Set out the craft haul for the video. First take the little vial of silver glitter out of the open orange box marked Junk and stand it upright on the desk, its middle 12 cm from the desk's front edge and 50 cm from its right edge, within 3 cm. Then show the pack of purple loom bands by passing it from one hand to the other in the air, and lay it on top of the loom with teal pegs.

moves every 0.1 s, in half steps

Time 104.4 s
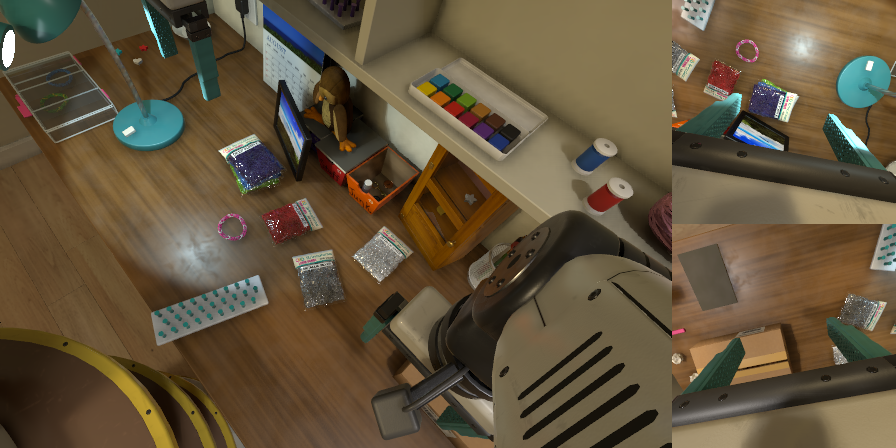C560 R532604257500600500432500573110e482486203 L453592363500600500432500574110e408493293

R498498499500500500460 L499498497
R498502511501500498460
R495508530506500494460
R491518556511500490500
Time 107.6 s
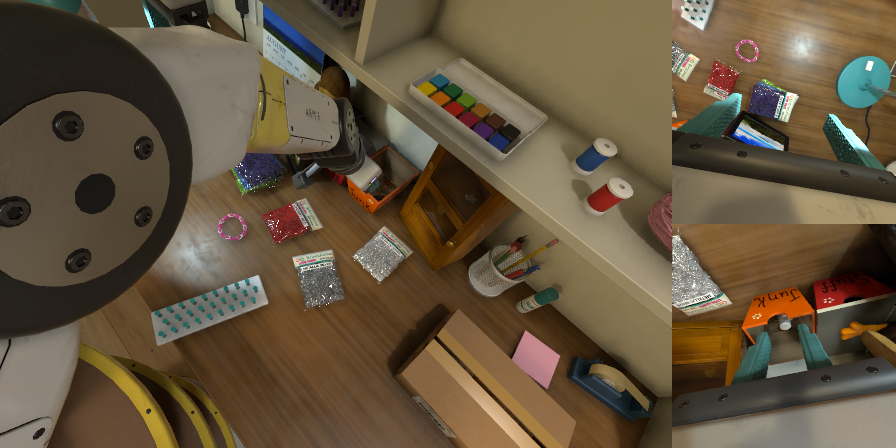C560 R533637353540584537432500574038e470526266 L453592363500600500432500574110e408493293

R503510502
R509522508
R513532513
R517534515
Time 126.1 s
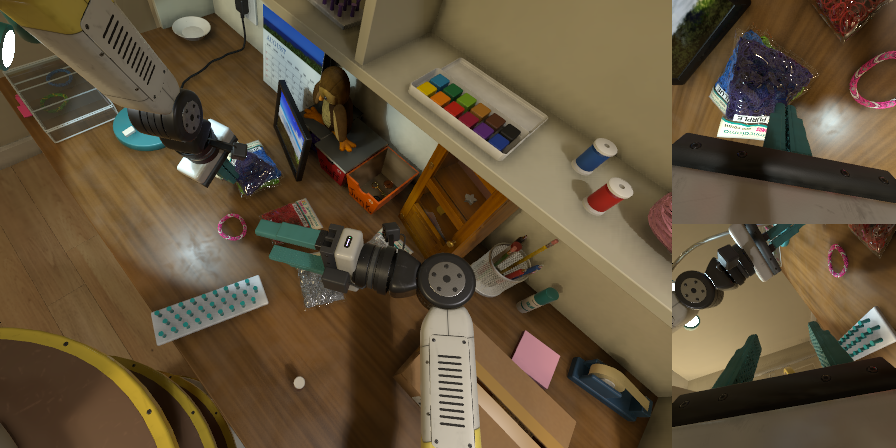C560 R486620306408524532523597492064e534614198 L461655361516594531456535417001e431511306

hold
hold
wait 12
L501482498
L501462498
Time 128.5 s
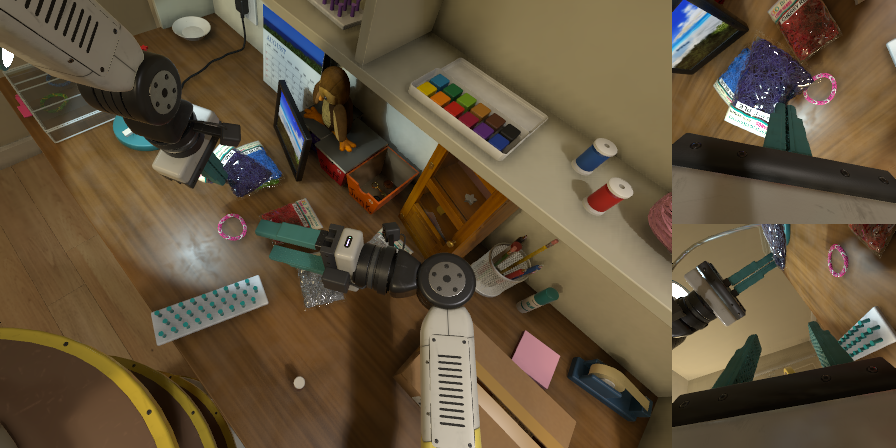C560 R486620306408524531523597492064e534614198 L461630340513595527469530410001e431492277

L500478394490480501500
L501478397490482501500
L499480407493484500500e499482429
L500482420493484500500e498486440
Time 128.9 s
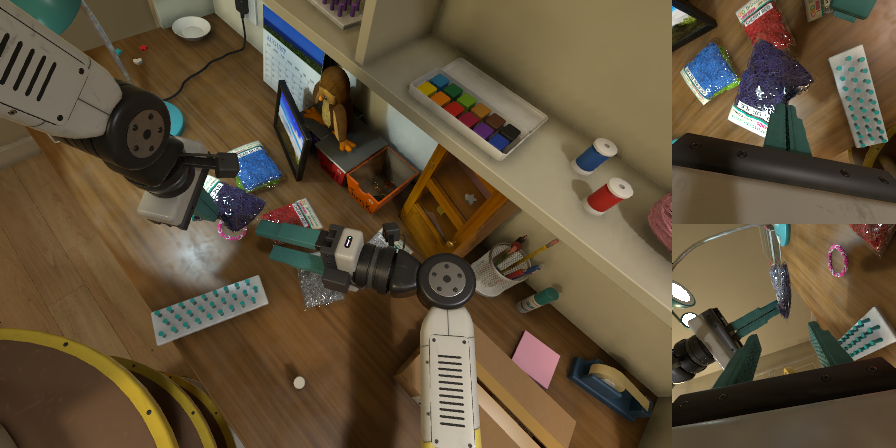C560 R486620306408524531523597492064e534614198 L462626318509597522482524405001e432486259

L501488442494488501500e501492456
L502492463497494501500e504498472
L500496481
hold
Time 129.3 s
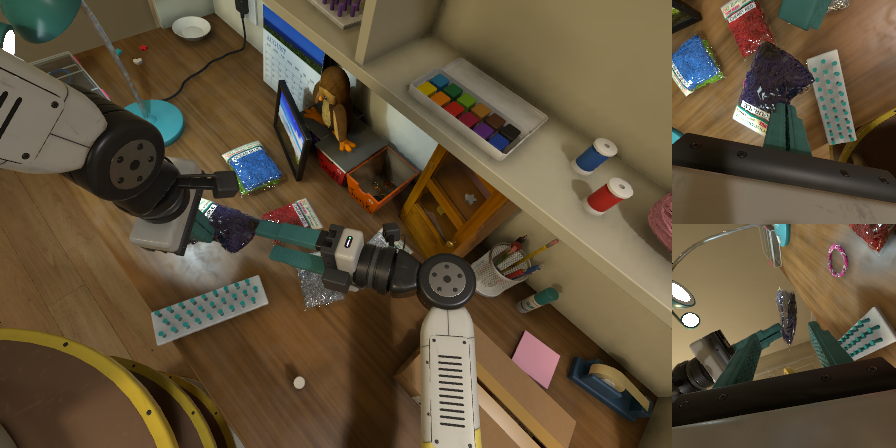C560 R486620306408524532523597492064e534614198 L462624309508598520487521403001e431485251

hold
hold
hold
hold
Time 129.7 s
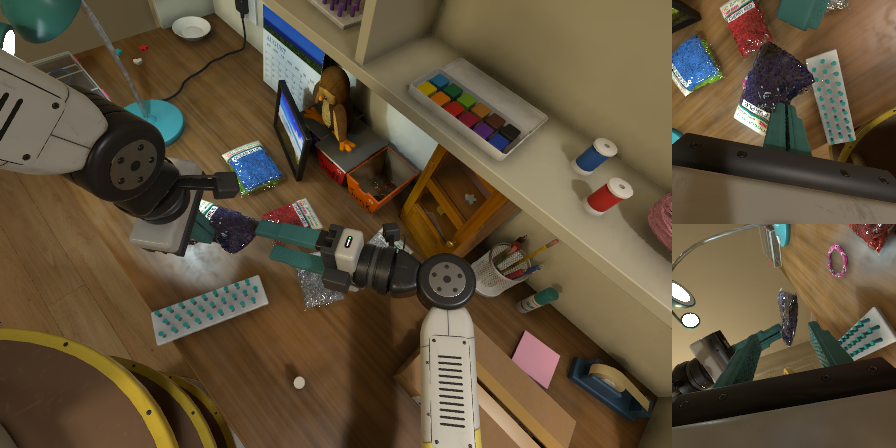C560 R486620306408524532523597492064e534614198 L462624309508598520487521403001e431485251

hold
hold
hold
L498498499500498500500
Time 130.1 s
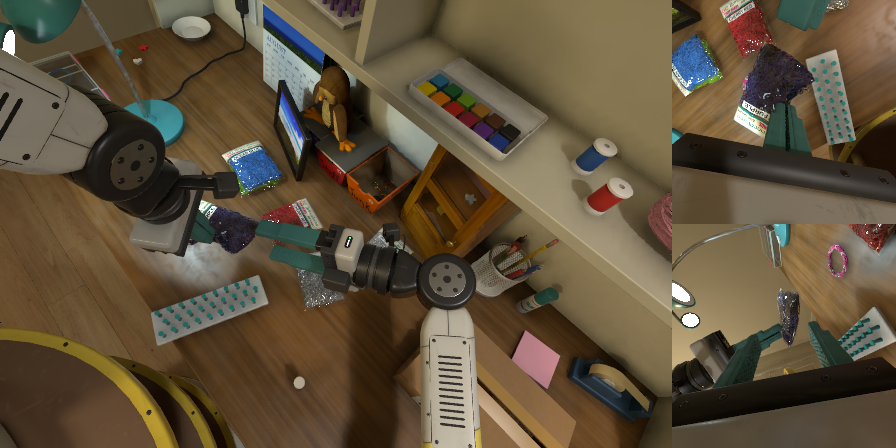C560 R486620306408524532523597492064e534614198 L462624309508598520487521403001e431485251

hold
hold
hold
hold
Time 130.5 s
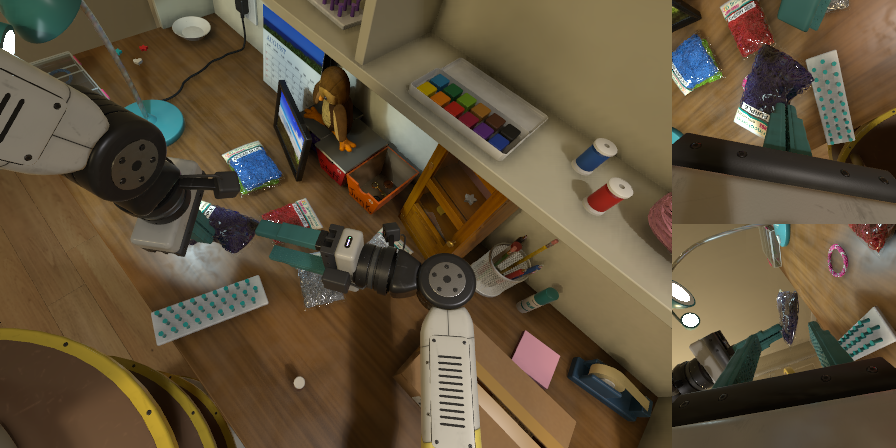C560 R486620306408524532523597492064e534614198 L463624309507598520488521403001e432485251

hold
hold
hold
hold
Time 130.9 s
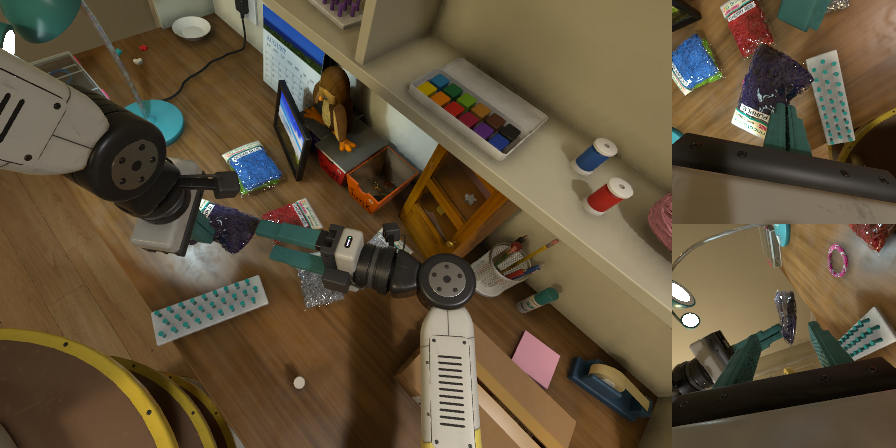C560 R486620306408524532523597492064e534614198 L463624309507598520488521403001e432485251

hold
hold
hold
hold
hold
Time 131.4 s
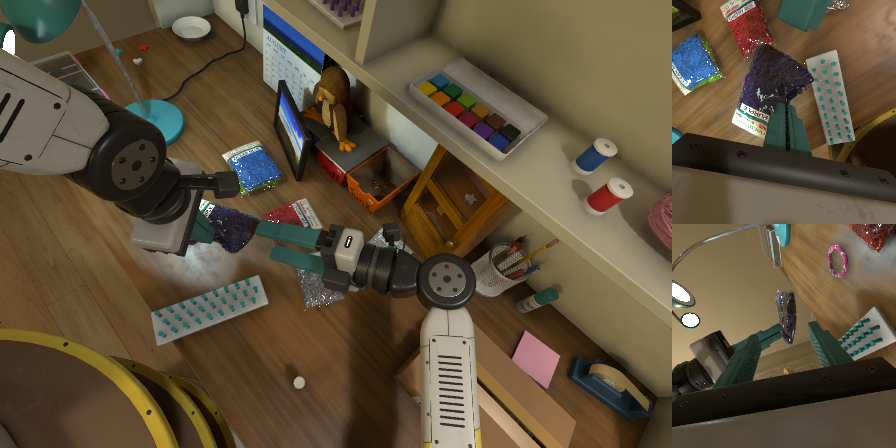C560 R486620306408524532523597492064e534614198 L463624309507598520488521403001e432485251

hold
hold
hold
hold
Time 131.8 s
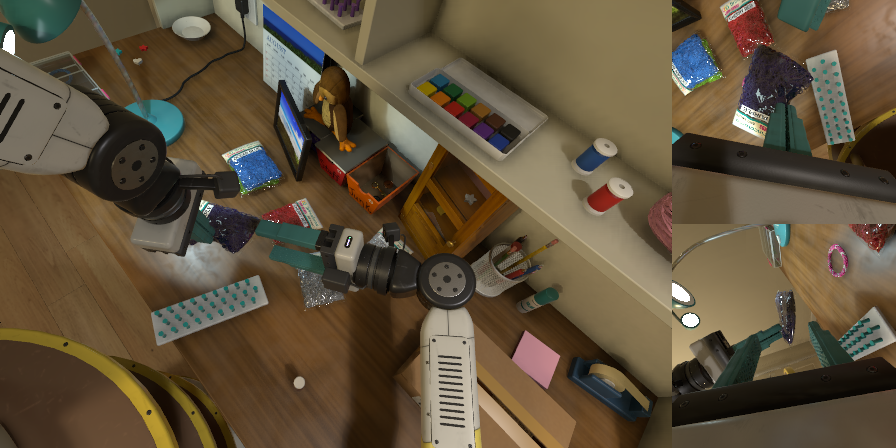C560 R486620306408524532523597492064e534614198 L463624309507598520488521403001e432485251

hold
hold
hold
hold
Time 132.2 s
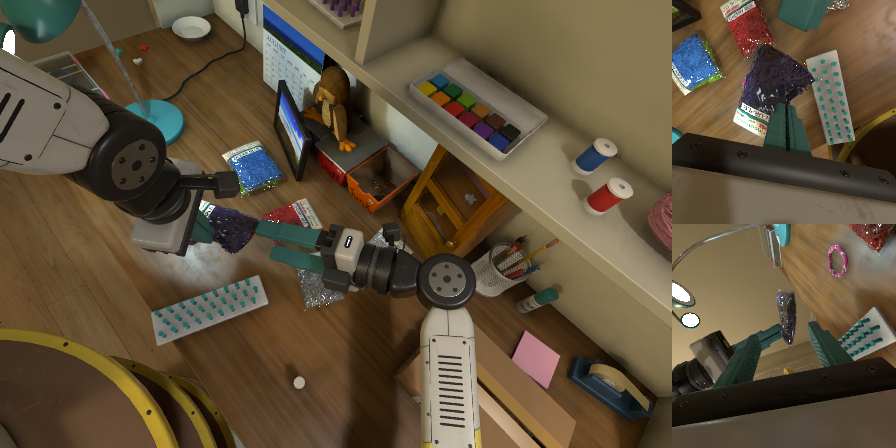C560 R486620306408524532523597492064e534614198 L463624309507598520488521403001e432485251

hold
hold
hold
hold
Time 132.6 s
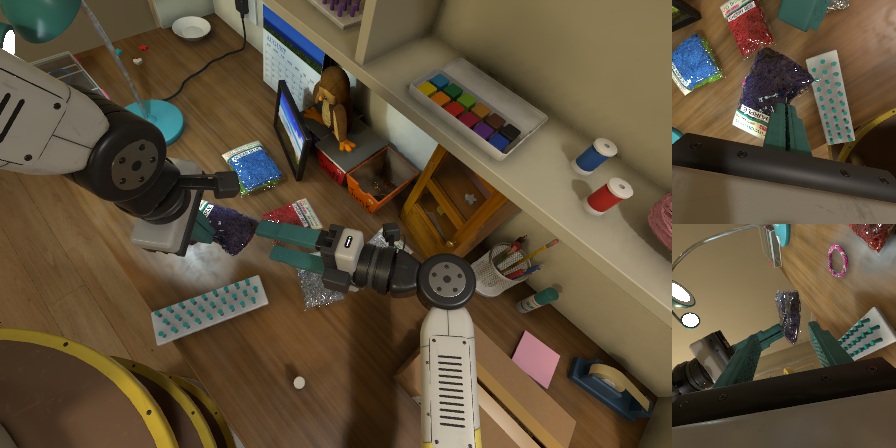C560 R486620306408524532523597492064e534614198 L462624309507598520488521403001e432485251

hold
hold
hold
hold
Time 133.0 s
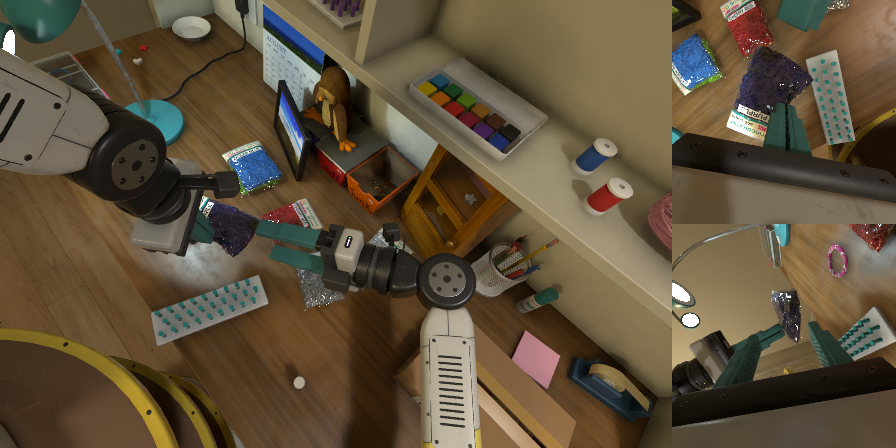C560 R486620306408524532523597492064e534614198 L463624309507598520488521403001e432485251

hold
hold
hold
hold
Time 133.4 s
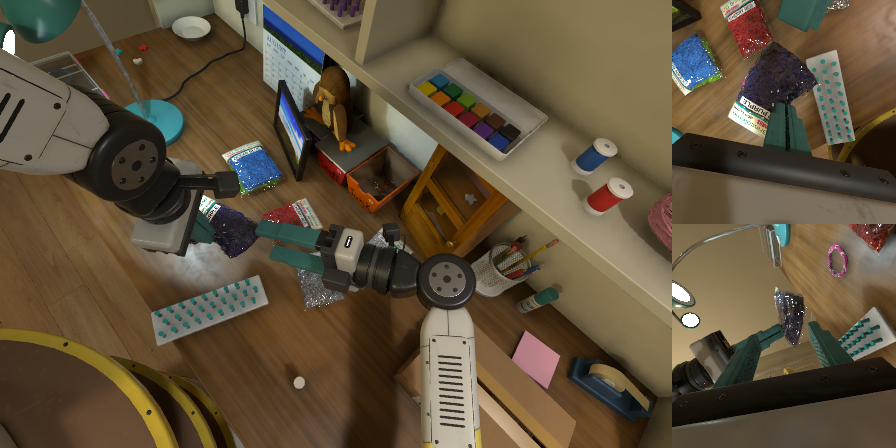C560 R486620306408524532523597492064e534614198 L463624309507598520488521403001e432485251

hold
hold
hold
hold
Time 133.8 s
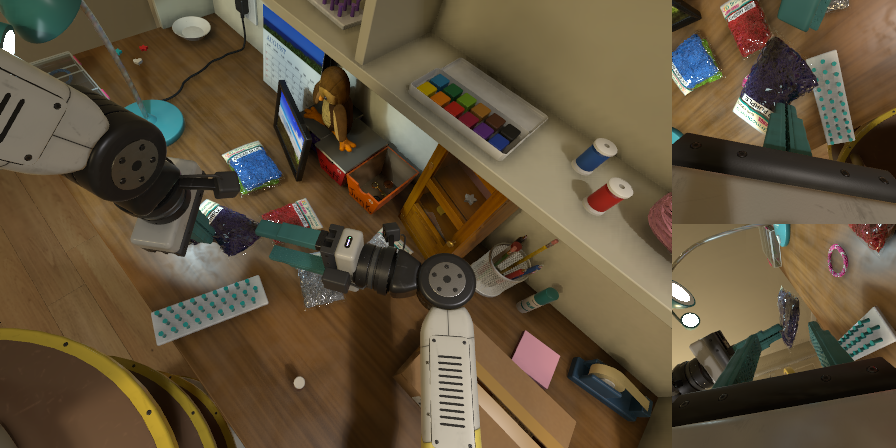C560 R486620306408524532523597492064e534614198 L463624309507598520488521403001e432485251

hold
hold
hold
hold
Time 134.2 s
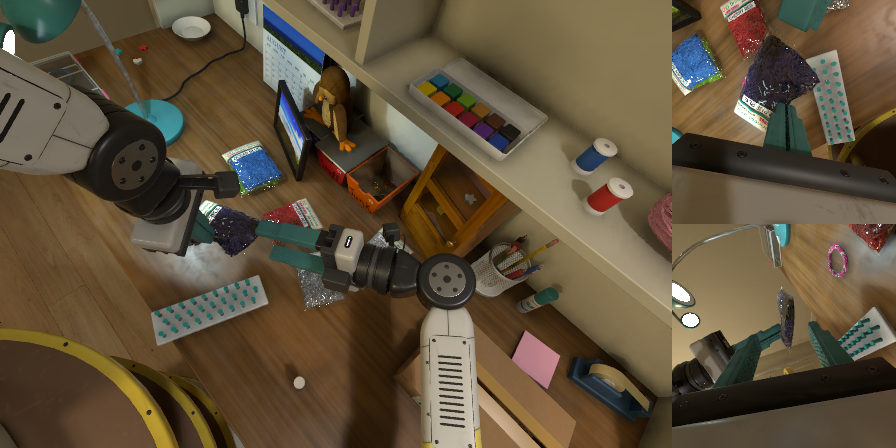C560 R486620306408524532523597492064e534614198 L463624309507598520488521403001e432485251

hold
hold
hold
hold
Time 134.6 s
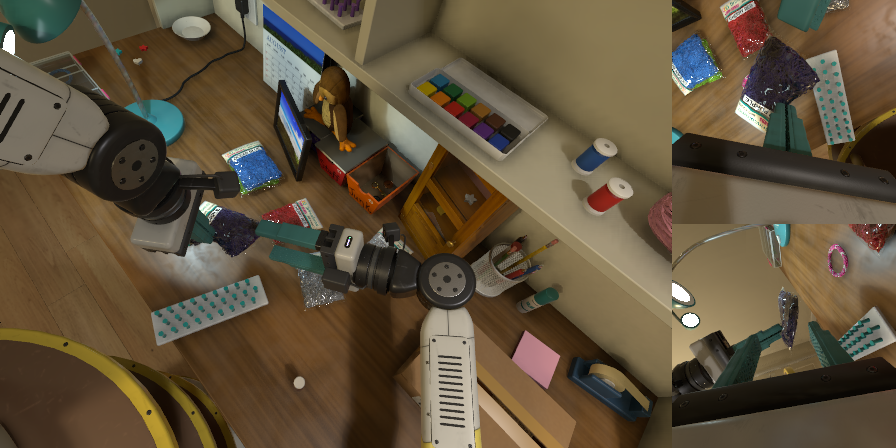C560 R486620306408524532523597492064e534614198 L463624309507598520488521403001e432485251

R497502498496504502500
R494506499492508505500
R492508497487512506500
R491510499483516508500
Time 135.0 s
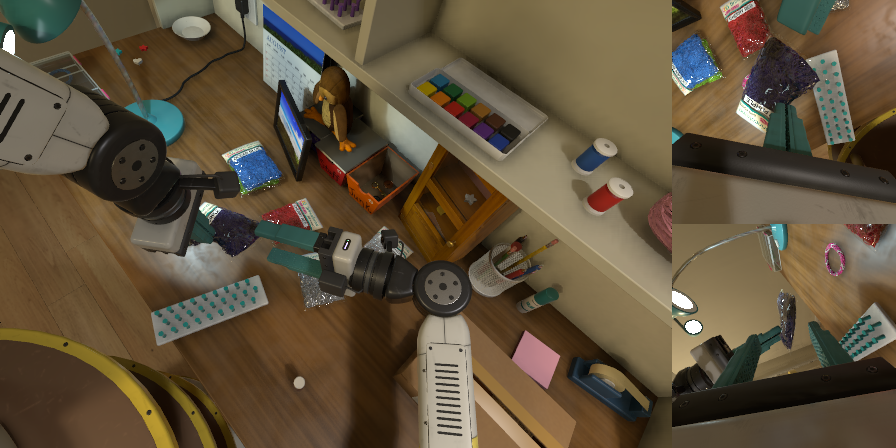C560 R486621306409524535519597485064e534615195 L463624309507598520488521403001e432485251

R492510497483518508500
R492512497483516508500
R493512500481516507500
R492512502481516507500
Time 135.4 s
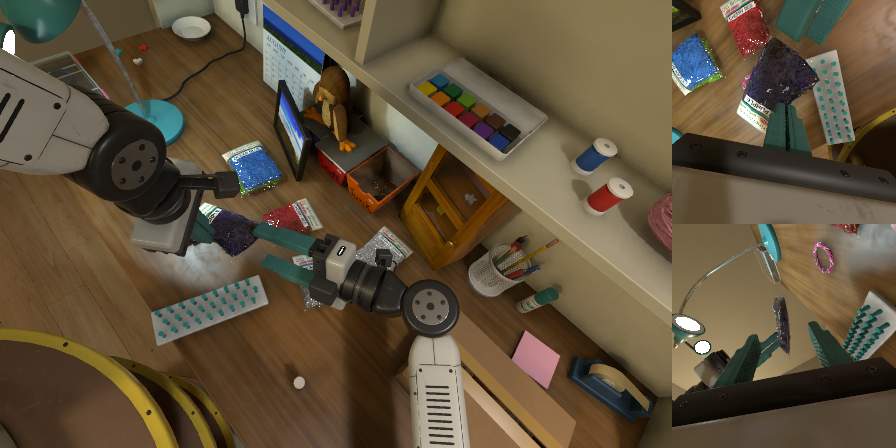C560 R484624306413523543510595470064e535615189 L463624309507598520488521403001e432485251

R487510502486514508500e507486481
R483510504490512505500e508482486
R471512513492508502500
R461512521
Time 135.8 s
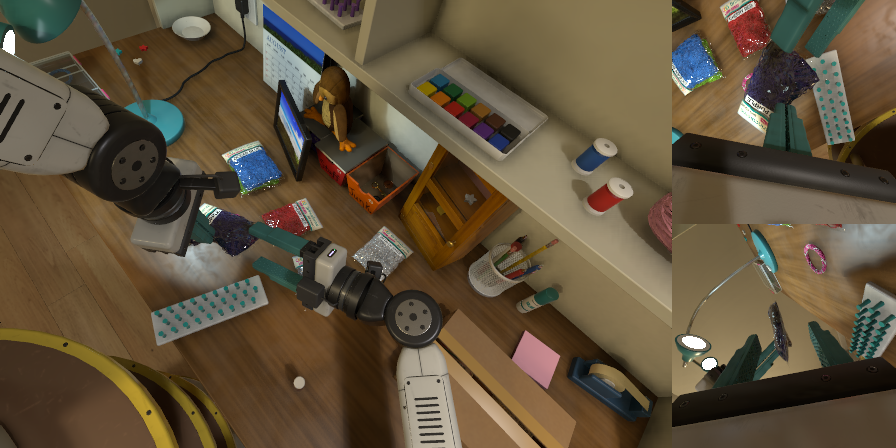C560 R480627307416524549503592461064e536613186 L463624309507598520488521403001e432485251

R461512521
R469508516
R481504507
hold
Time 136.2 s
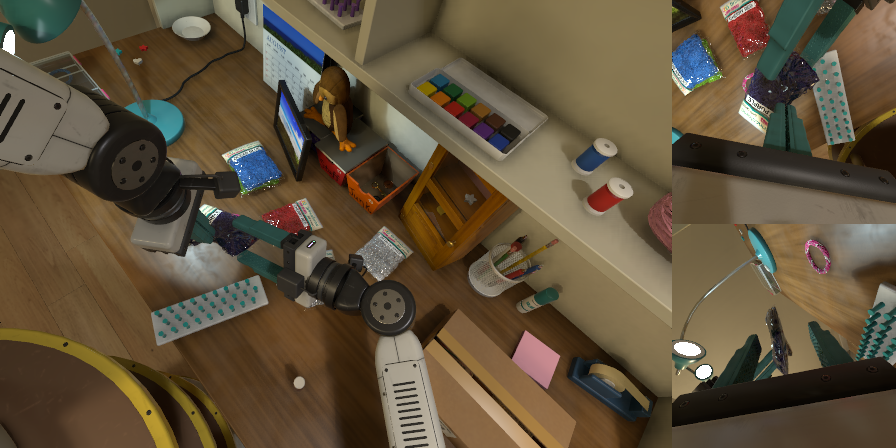C560 R474629311416524549503592460064e535614190 L463624309507598520488521403001e432485251

hold
R498498499500500500460
R498498499500500500460
R498498499500500500460
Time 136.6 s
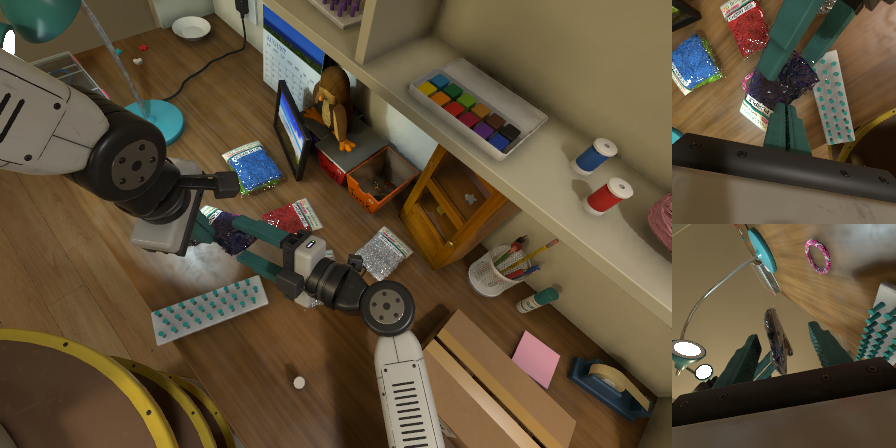C560 R474629311416524549503592460056e535614190 L462624309507598520488521403001e432485251

R498498499500500500460
R498498499500500500465
hold
hold
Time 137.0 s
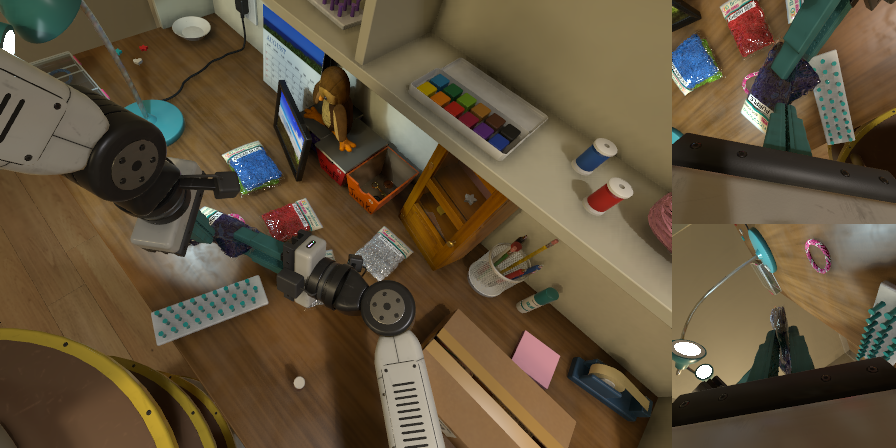C560 R474629311416524549503592460006e535614190 L463624309507598520488521403001e432485251

hold
L496498500
hold
hold
